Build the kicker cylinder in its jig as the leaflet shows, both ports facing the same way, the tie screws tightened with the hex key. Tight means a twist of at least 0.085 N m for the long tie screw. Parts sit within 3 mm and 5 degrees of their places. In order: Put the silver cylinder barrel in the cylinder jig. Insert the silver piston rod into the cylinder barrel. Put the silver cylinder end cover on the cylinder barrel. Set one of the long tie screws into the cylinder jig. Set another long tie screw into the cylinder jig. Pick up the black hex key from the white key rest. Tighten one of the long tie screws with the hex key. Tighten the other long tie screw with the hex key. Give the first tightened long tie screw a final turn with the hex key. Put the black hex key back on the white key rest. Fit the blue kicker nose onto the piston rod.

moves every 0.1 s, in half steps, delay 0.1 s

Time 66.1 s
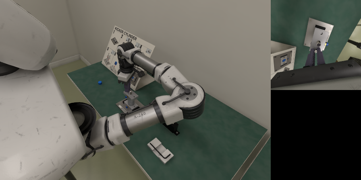C541 R490641409500600500460500408009e540583334

R500502500500522500500
hold
hold
R500500500500498500514
R500500500500498500511
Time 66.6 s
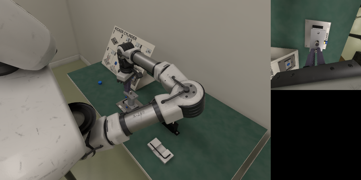C541 R490641409500600500448500415009e540581333

hold
hold
hold
hold
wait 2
R500486500
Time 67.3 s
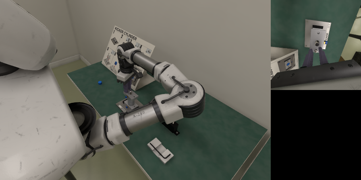C541 R490641409500600500448500414020e540581333

R500472500
R500458497
R503452497
R509456495499490501500
R514468489499478501500
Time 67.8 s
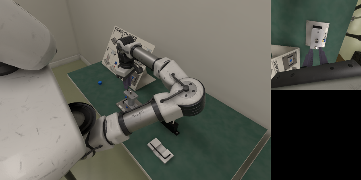C541 R491633409500600500448500414020e538578332

R520484486500470500500
R524494485500466500500
R526498484500464500500e513528482
R524498482500464500500e513530482
R523498481500466500500
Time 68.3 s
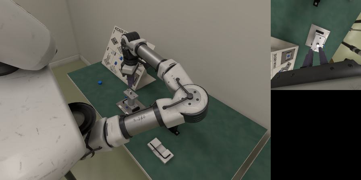C541 R496628405500600500474500403020e541581327

R524498482500466500500
R526500481499464499500
R524502482499464499500
R523502481500464500500
R524500479500466500500e503510472
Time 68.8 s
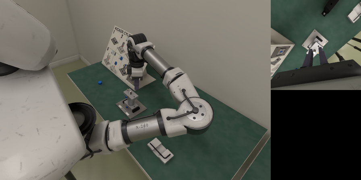C541 R503628400500600500507500400020e543588322

R524498479500466500500e498494466
R526498481500464500500e498496469
R526500481500464500500e496494467
R526502484500466500500e495490466
R524500482500466500500e498500472
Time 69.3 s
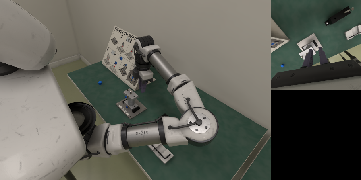C541 R510627395500600500540500408020e543588313

R526496481500464500500e502514476
R526498481500464500500e498504474
R527500482500466500500e494492470
R524502482500466500500e495498472
R524504482500464500500e496504473
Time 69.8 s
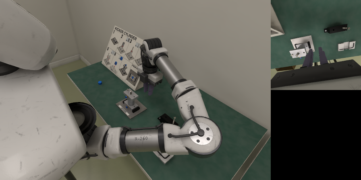C541 R517627390500600500568500427020e542588305

R524506482500464500500e496506476
R524504482500464500500e495502474
R523504481501464499500e495504474
R523506481501466499503e495504474
R524508479500466500500e495506474
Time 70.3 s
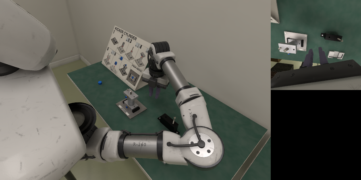C541 R523628385500600500589500454020e541590298

R527508479499464499500e492498474
R527506479499464499500e489492474
R523506481500466500500e492500477
R524506482500466500500e498514480
R526508484500464500500e496508482
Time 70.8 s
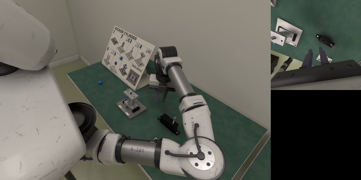C541 R530630379500600500599500485023e539590291

R526508484500464500500e495506480
R524506482500464500500e492500480
R526506481500466500500e492502480
R524506482500466500503e492500480
R524508482500464500500e493504481
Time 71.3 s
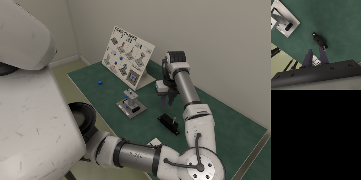C541 R537632374500600500598500519023e538592286

R524506482500464500500e492498483
R524506482500464500500e493504484
R524506482500466500500e496512484
R523512484500466500500e493504484
R522520485500470500500e489490483
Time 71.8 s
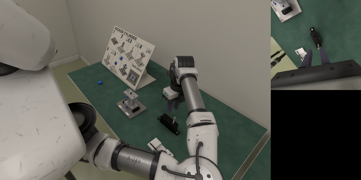C541 R544634369500600500586500550026e536593281

R513534488499482499497e493498487
R506542494
R501540499500498500500
R503534500
R501522499
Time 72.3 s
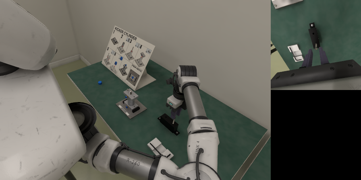C541 R547643367500600500578500563023e535595278

R500514500
hold
R500504500
R500502500
hold
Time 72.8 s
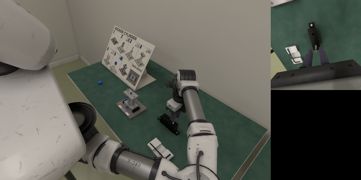C541 R547647367500600500578500563023e535596278

hold
R500498503500500500493
R498498504500500500488
R500500503
hold
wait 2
